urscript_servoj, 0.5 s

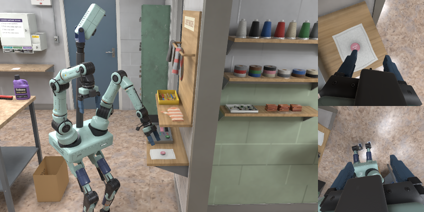R joints -90 14 -79 61 -8 110 7, 286 -174 1182, 0 0 -100, 0 -100 0, 94. L joints -53 17 -67 125 -17 3 15, 372 280 828, 49 11 -86, 21 -98 -1, 68. Torso joints 244. Camera 1430 -900 1712, -61 70 -36, 74 67 3
servoj([-1.5632, 0.2483, -1.3837, 1.0674, -0.1358, 1.9171, 0.1151]) # right
rq_move(0) # right
servoj([-0.9197, 0.3027, -1.1722, 2.1900, -0.2911, 0.0576, 0.2607]) # left
rq_move(71) # left
set_torso([0.244])

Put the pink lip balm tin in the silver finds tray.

servoj([-1.5616, 0.2490, -1.3832, 1.0672, -0.1354, 1.9175, 0.1142]) # right
servoj([-0.5667, 0.2307, -0.9830, 2.2492, -0.3888, -0.1192, 0.2037]) # left
